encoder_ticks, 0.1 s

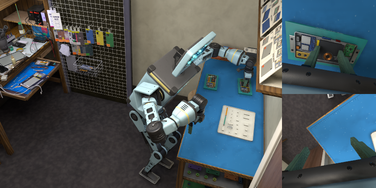R joints 129 51 -77 124 -71 103 -104, 389 -212 1057, 0 0 -100, 0 100 0, 110. L joints 90 87 -66 85 89 -87 22, 414 627 894, 0 1 -100, -42 91 1, 48. Torso joints 399. Base. Camera 850 -1358 2329, -47 60 -65, 79 61 0
3519,2632,1167,3462,1238,3224,865,110,3071,3040,1298,3015,3057,1062,2301,48,399,0,0,2048

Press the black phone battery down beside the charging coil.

3519,2632,1167,3462,1238,3225,865,110,3066,3042,1296,3018,3058,1069,2301,77,399,0,0,2048
